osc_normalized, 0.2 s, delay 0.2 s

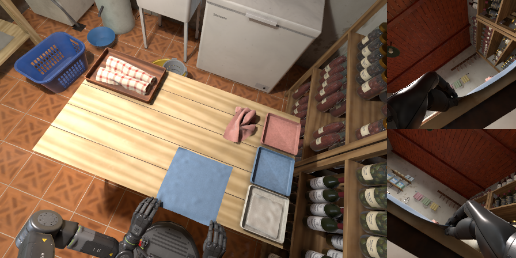R 364 -110 13, 94 13 -31, 31 4 95, 0, tips 15 36 127, 22 51 126, 4 49 126, -13 47 121, -28 51 109. L 363 135 14, 94 -13 -32, -32 6 -95, 0, tips 15 -36 126, 21 -50 125, 4 -48 126, -13 -48 122, -28 -50 110. Base. Camera 378 65 858, 39 5 -92, 34 -93 9

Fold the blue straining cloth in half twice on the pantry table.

[-0.009, 0.003, -0.007, 0.000, 0.000, 0.000, 1.00, 0.012, 0.083, -0.031, -0.006, -0.041, -0.019, 0.002, -0.026, -0.011, 0.000, 0.000, 0.000, 0.000, 0.000, 0.000, 0.000, 0.000, 0.000, 0.000, 0.000, 0.000, 1.00, 0.012, -0.075, -0.036, -0.006, 0.051, -0.022, 0.006, 0.025, -0.011, 0.000, 0.000, 0.000, 0.000, 0.000, 0.000, 0.000, 0.000, 0.000]
